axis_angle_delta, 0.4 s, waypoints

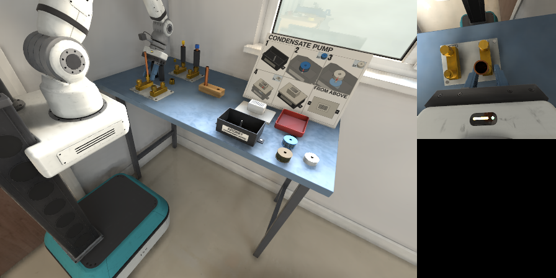R 416 58 851, -49 2 -87, 2 100 1, 35. Camera -177 -624 1222, 67 36 -64, 54 -84 9

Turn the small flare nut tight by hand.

position: 0.0 0.1 0.0; rotation: -0.02 0.00 1.00 26.2
